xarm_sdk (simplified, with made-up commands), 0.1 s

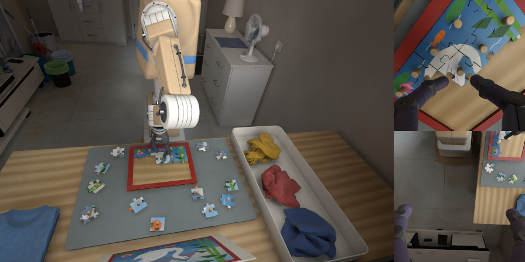R 279 54 616, 0 0 -100, 0 100 0, 126, tips 0 -74 146, 0 74 147. L 38 340 75, -1 1 -100, -71 70 1, 29, tips 0 23 146, 0 -22 146. Base. Camera 59 970 805, -21 -71 -68, -98 19 10
right.set_servo_cartesian([279.0, 53.8, 615.7, -179.9, -0.1, -180.0])
right.set_gripper_position(850)
right.move_thumb(0.0, -74.4, 146.1)
right.move_index(0.0, 73.6, 146.7)
left.set_servo_cartesian([38.0, 340.1, 74.8, 179.5, 0.0, -134.7])
left.set_gripper_position(193)
left.move_thumb(0.0, 22.9, 146.1)
left.move_index(0.0, -22.3, 146.4)
base.move(0.0, 0.0, 0.0)

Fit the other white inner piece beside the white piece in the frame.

right.set_servo_cartesian([279.0, 53.8, 615.7, -179.9, 0.0, -180.0])
left.set_servo_cartesian([41.2, 339.0, 74.5, 179.5, 0.0, -133.7])
left.set_gripper_position(191)
left.move_thumb(0.0, 23.5, 146.0)
left.move_index(0.0, -22.4, 146.7)
